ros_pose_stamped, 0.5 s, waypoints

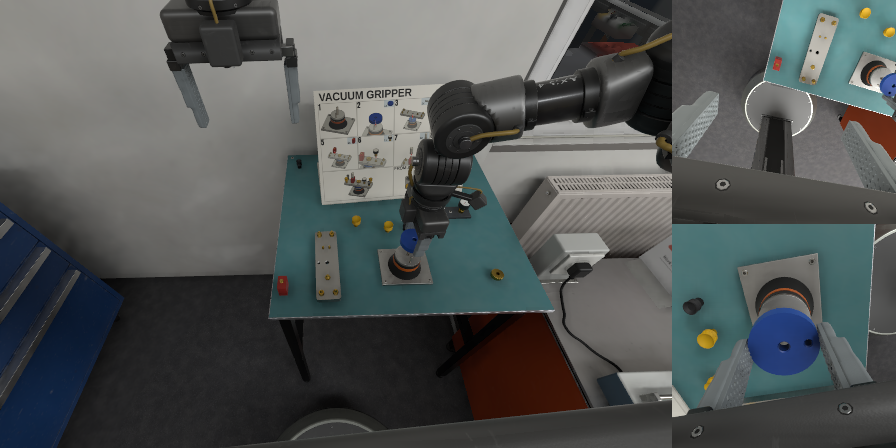R 483 -207 119, 0 0 -100, -100 -1 0, 58. L 491 79 420, 0 0 -100, 0 -100 0, 110. Base. Camera 126 -5 629, 63 -6 -78, -9 -100 0
right_pose: {position: {x: 0.4827, y: -0.2070, z: 0.1190}, orientation: {x: 0.711, y: -0.703, z: 0.002, w: 0.000}}
right_gripper: {position: 0.0575}
left_pose: {position: {x: 0.4910, y: 0.0790, z: 0.4201}, orientation: {x: 1.000, y: 0.000, z: 0.000, w: 0.001}}
left_gripper: {position: 0.1100}
base: {forward: 0.0000, left: 0.0000, turn_left: 0.000}

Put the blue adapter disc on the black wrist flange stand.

right_pose: {position: {x: 0.4829, y: -0.2044, z: 0.1164}, orientation: {x: 0.707, y: -0.707, z: 0.002, w: 0.001}}
right_gripper: {position: 0.0482}
left_pose: {position: {x: 0.4909, y: 0.0778, z: 0.4208}, orientation: {x: 1.000, y: 0.000, z: 0.000, w: 0.000}}
base: {forward: -0.0001, left: 0.0000, turn_left: 0.000}
